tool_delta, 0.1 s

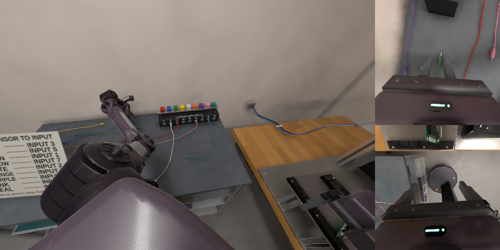R 300 345 13, 0 100 0, 24 0 -97, 110. L -348 560 607, 31 93 20, 28 11 -95, 30. Base. Head 42 45. Camera 1463, 0 71 70, 100 0 0

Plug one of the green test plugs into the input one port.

R500500500 L492501510490499506500 B500500500
